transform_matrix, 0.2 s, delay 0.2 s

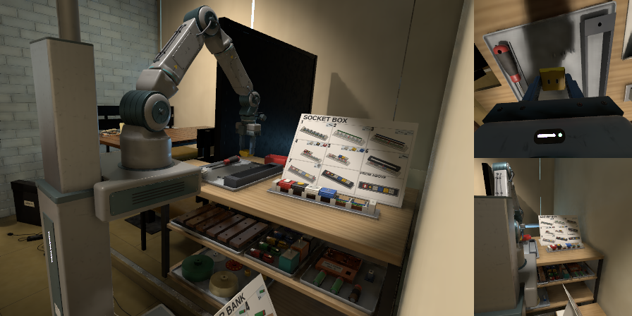R 555 12 90, 0 0 -100, -7 -100 0, 48. Base. Camera -367 -729 323, 74 64 -22, 66 -75 5
matrix: 0.998 -0.069 0.004 0.555 -0.069 -0.998 -0.004 0.012 0.004 0.004 -1.000 0.090; gripper: 0.048
base: 0.000 0.000 0.000

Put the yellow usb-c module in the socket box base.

matrix: 0.950 -0.311 0.003 0.539 -0.311 -0.950 -0.004 -0.077 0.005 0.003 -1.000 0.093; gripper: 0.038
